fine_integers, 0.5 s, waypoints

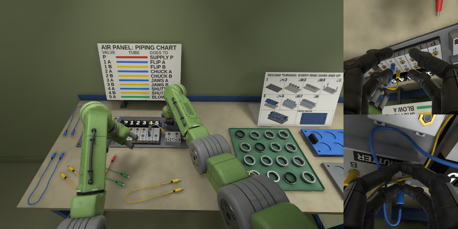R 732 7 66, 29 8 -95, -26 96 0, 0, tips 19 -7 146, 18 6 146, -18 7 145, -18 -8 145. L 535 190 149, 31 -15 -94, 42 91 0, 22, tips 18 19 147, 18 -19 146, -18 -19 146, -18 19 146. Base. Head 0 46. Camera 115 1 744, 70 0 -72, 0 -100 0
73150,698,6638,-3765,28150,572,0,1856,-719,14592,1842,552,14585,-1842,730,14476,-1842,-796,14526,53509,19005,14850,6075,27336,-1088,2210,1839,1916,14660,1842,-1893,14636,-1842,-1945,14643,-1842,1926,14618,0,0,0,5,7976

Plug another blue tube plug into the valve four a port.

73115,767,6560,-3746,28090,623,0,1857,-476,14514,1842,120,14379,-1842,610,14458,-1842,-591,14470,53533,19008,14804,6075,27338,-1089,2229,1838,1939,14693,1842,-1965,14660,-1842,-1997,14673,-1842,1915,14623,7,1,0,2,7977
